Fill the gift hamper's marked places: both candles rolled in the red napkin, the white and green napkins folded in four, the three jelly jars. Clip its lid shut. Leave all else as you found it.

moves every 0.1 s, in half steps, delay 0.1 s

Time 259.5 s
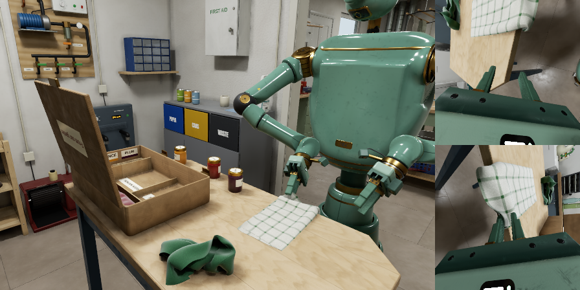C517 R561603458457554427459417462006e530539530 L601596425436573474555566551050e704551414

R502500500500500500494
hold
hold
hold
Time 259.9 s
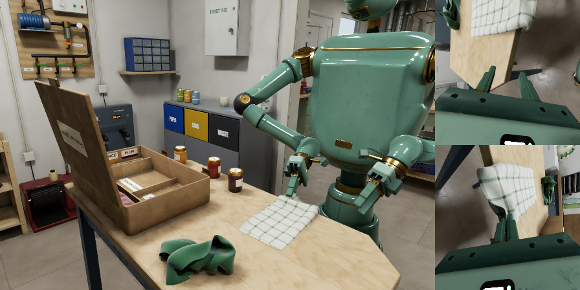C517 R562603458457554427459417462002e530539530 L601596425436573474555566551050e704551414

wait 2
R500498500500500500514 L485496497500500498495
R500498502500500500510 L466490493501500496486
R507498511 L448486487505500493500
R513496520500500500504e501506506 L437484483506500492488
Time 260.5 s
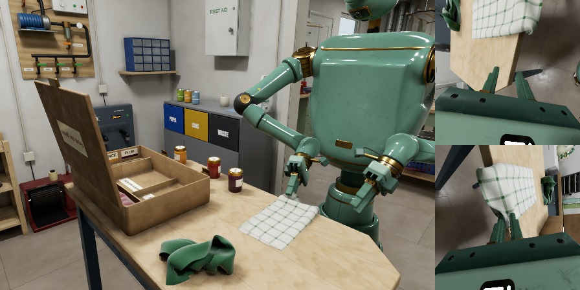C517 R562603458457554427459417462012e530539530 L597595424438574475556565552036e700553413

R518494527e504510509 L426480482506498490500
R521494530500500500514e505514515 L420478481508498488488
R520496526e507516515 L416480482508498488500
R516498517500502500516e506512509 L416484482508498488497
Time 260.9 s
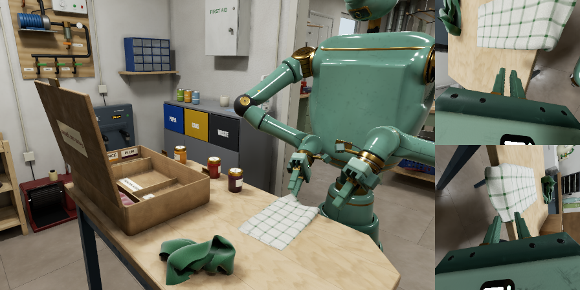C517 R566602464458554428459417462030e530541532 L581591420444580478560557556012e683556411

R510504506498502500500 L418496481508498488500
R507512503498500500508 L419508479508500488500
R504514499500500500500 L420518481510500488500
R501512496 L418522481509498486492
